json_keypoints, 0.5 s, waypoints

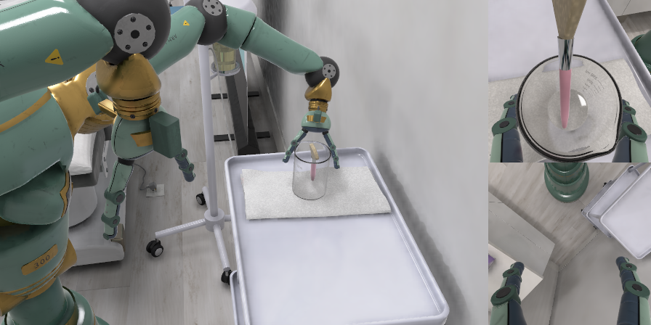R 358 11 1223, 0 0 -100, 0 100 0, 83, tips 0 -50 96, 0 49 97. L 244 490 931, 29 -57 -77, -89 -45 0, 83, tips 0 50 96, 0 -49 97. Camera 652 -213 1535, -51 62 -60, 78 63 -1
{"right": {"points": [358.1, 11.5, 1343.2, 358.0, -40.4, 1223.3, 357.8, 62.8, 1223.1], "thumb": [0.0, -49.5, 96.5], "index": [0.0, 49.0, 96.9]}, "left": {"points": [209.5, 558.8, 1023.2, 197.9, 467.1, 930.9, 290.1, 513.5, 930.9], "thumb": [0.0, 50.1, 96.5], "index": [0.0, -49.0, 97.2]}}

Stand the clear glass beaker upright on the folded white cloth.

{"right": {"points": [358.0, 11.6, 1343.3, 357.9, -40.3, 1223.4, 357.8, 62.9, 1223.2]}, "left": {"points": [191.2, 595.9, 1082.5, 179.8, 504.3, 990.1, 271.8, 551.0, 990.1], "thumb": [0.0, 49.9, 96.6], "index": [0.0, -49.3, 97.2]}}
